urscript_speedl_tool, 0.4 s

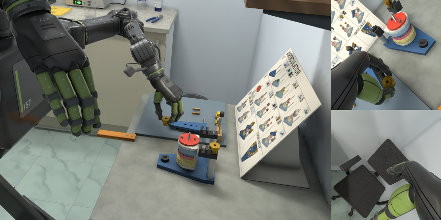R -128 265 459, 0 100 0, 73 0 -68, 96, tips 15 -12 123, 21 106 124, 4 106 125, -13 107 122, -28 104 102. L 41 571 952, 0 100 0, -87 0 49, 21, tips 16 -29 124, 24 -64 126, 6 -65 125, -10 -43 56, -22 -42 51. Base. Camera 645, 3 49 87, 100 -7 0

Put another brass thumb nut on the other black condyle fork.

speedl(in_tool([0.000, 0.003, 0.001, 0.00, 0.00, 0.00]), a=5) # right
rq_move(0) # right
set_thumb([0.000, 0.000, 0.000]) # right
set_index([0.000, 0.000, 0.000]) # right
set_middle([0.000, 0.000, 0.000]) # right
set_ring([0.000, 0.000, 0.000]) # right
set_little([0.000, 0.000, 0.000]) # right
speedl(in_tool([0.028, -0.151, -0.086, 0.01, 0.01, -1.53]), a=5) # left
rq_move(239) # left
set_thumb([0.000, 0.000, 0.000]) # left
set_index([0.000, 0.000, 0.000]) # left
set_middle([0.000, 0.000, 0.000]) # left
set_ring([0.000, 0.000, 0.000]) # left
set_little([0.000, 0.000, 0.000]) # left
set_base([0.000, 0.000, 0.000])
